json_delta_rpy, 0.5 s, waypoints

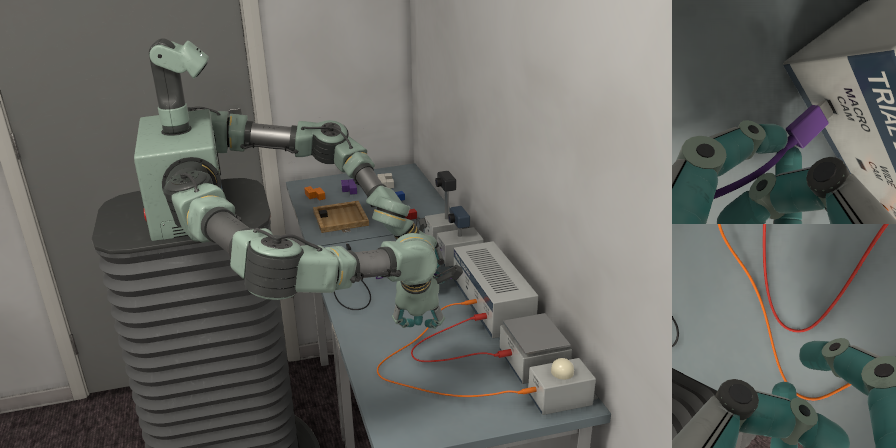R 479 -392 139, 16 44 -89, -30 -83 -46, 30, tips 0 28 102, 18 10 147, -18 10 147. L 620 -102 42, 52 -2 -86, 86 0 52, 14, tips 0 -28 100, 9 -2 145, -8 -1 144. Base. Camera 123 -1620 1033, 14 88 -46, 98 -19 -7

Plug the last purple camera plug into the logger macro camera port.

{"right": {"position": {"x": -0.5, "y": -0.3, "z": 0.1}, "thumb": {"thumb_x": 0.0, "thumb_y": 0.0, "thumb_z": -0.1}, "index": {"index_x": 0.0, "index_y": 0.1, "index_z": -0.4}, "middle": {"middle_x": 0.0, "middle_y": 0.1, "middle_z": 0.0}}, "left": {"position": {"x": 15.2, "y": -0.6, "z": 4.0}, "grip": 0.00, "thumb": {"thumb_x": 0.0, "thumb_y": -0.1, "thumb_z": -0.1}, "index": {"index_x": -12.0, "index_y": 1.3, "index_z": -5.8}, "middle": {"middle_x": 13.5, "middle_y": 2.1, "middle_z": -7.4}}}
